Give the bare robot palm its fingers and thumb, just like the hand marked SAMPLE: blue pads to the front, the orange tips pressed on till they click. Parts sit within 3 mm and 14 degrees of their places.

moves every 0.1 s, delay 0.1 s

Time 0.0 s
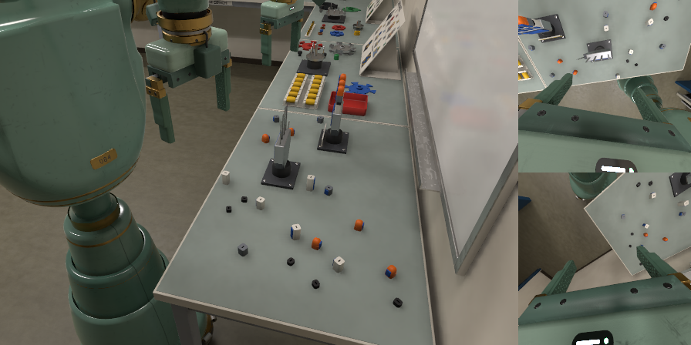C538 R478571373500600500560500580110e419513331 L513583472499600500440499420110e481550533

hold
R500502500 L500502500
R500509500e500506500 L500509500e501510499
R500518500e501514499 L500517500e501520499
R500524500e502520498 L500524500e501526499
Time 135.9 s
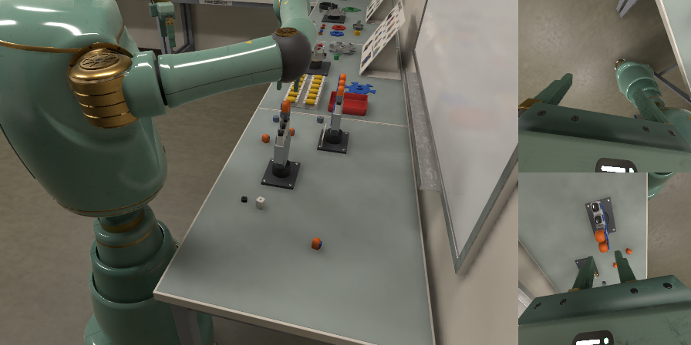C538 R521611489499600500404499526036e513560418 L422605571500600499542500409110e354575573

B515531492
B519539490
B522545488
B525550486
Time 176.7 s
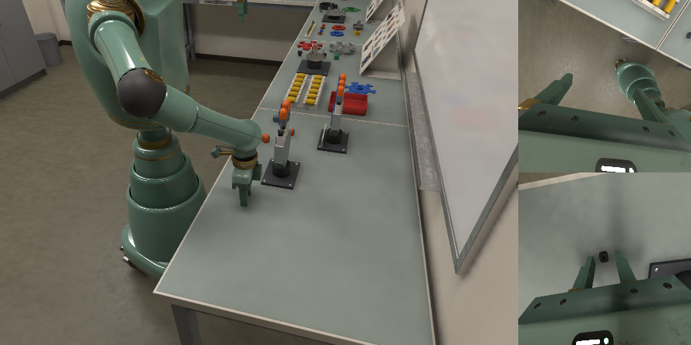C538 R491677445500600500517500598014e445578412 L482605645499600499492499400110e424575679

hold
hold
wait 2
R500488500500501500500
R500475500500502499500
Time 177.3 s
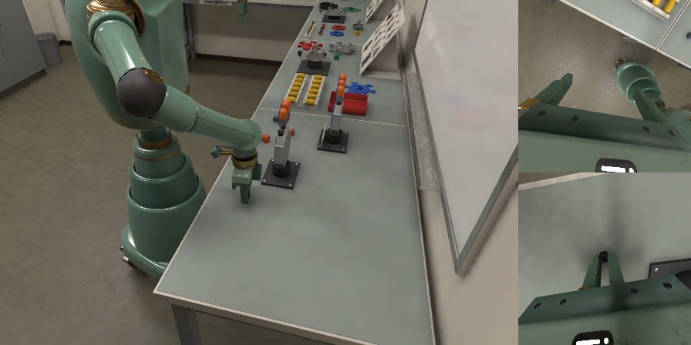C538 R491675445500600500518500598014e444577411 L482605645499600499492499400110e424575679

R502462500499506497500
R504456500499511496500
R507456501499515496500
R509460502498517495500
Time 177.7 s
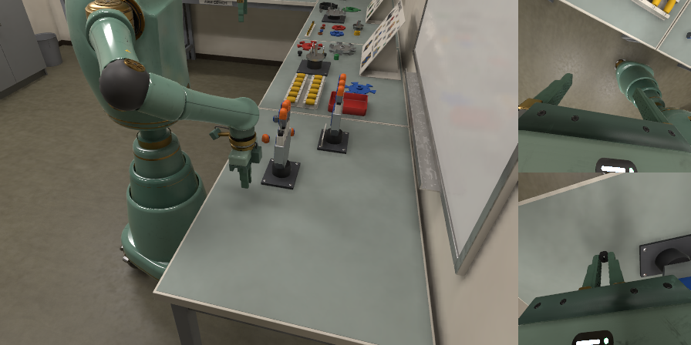C538 R493658445505600499532500595014e438571408 L482605645499600499492499400110e424575679

R512462502497517494500e499486499
R515464503497517494500
R518466505497517495500
R523469507496517495500
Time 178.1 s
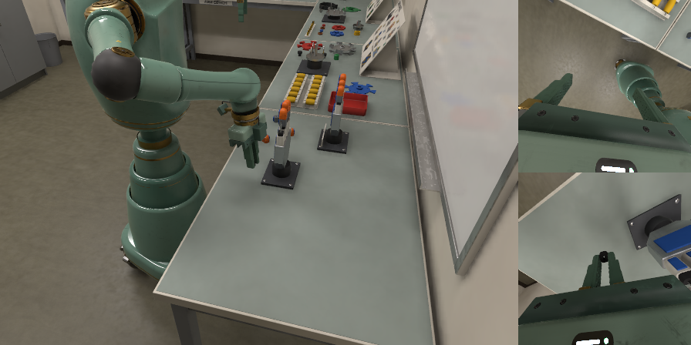C538 R499642447513599492555500584014e439565408 L482605645499600499492499400110e424575679

R527475508496517495500
R531481509496518495500
R534487511495518495500
R535492512495517496500
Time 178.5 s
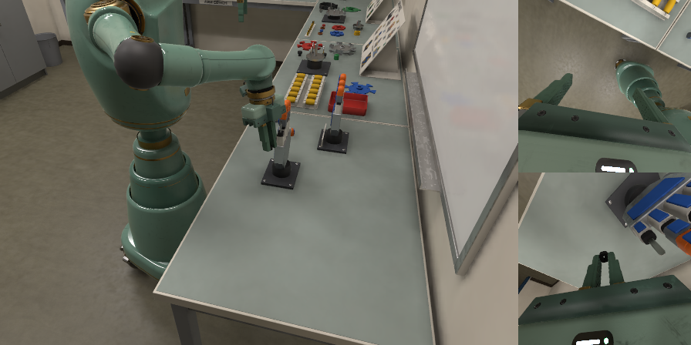C538 R512634451516597482575500566014e451562414 L482605645499600499492499400110e424575679

R534496514495517496500
R533497516494517496500
R531497520494517496500
R527497524494516496500
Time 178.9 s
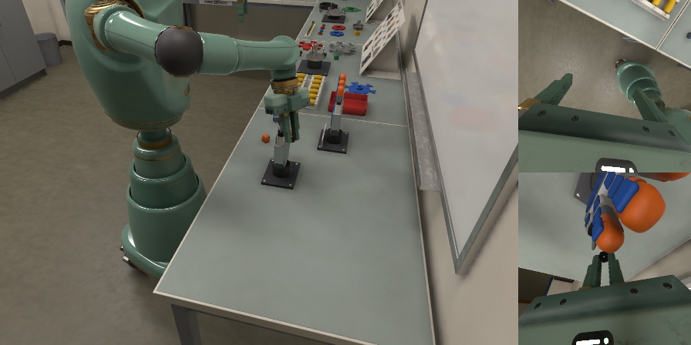C538 R526632458514594470589501545014e467561427 L482605645499600499492499400110e424575679

R521497528494516497500
R515497531494517497500
R509497534493517498500
R503497535493517498500
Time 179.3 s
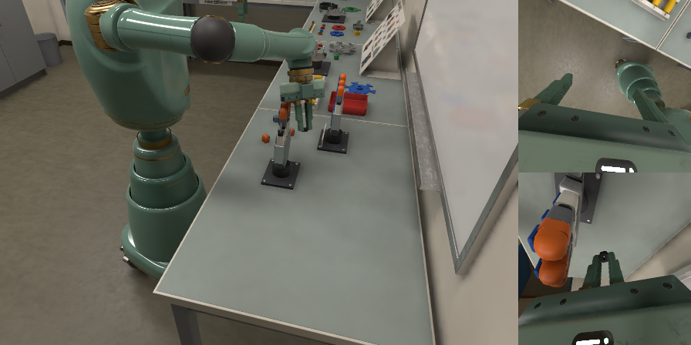C538 R533631471509590458598500521014e480561445 L482605645499600499492499400110e424575679

R497497536494517499500
R493497536494517499500
R491498536493517500500
R489499537493517500500
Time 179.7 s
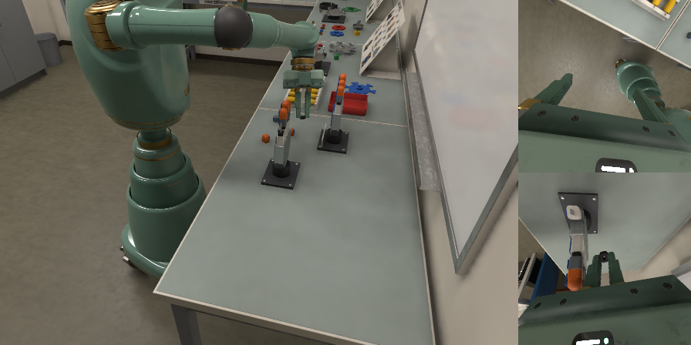C538 R531630486497586449600500495014e487561464 L482605645499600499492499400110e424575679

R488502539494515501500
R487505538495513501500
R488510527497509500500
R491513514499504500500
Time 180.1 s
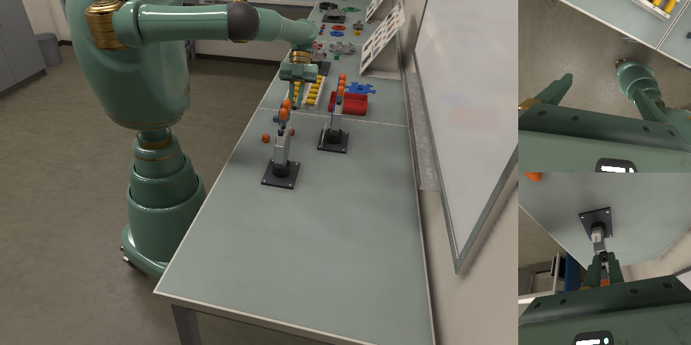C538 R526632502486582444597500476014e489564481 L482605645499600499492499400110e424575679

R495510504
R498504500
hold
R500500500500501500500
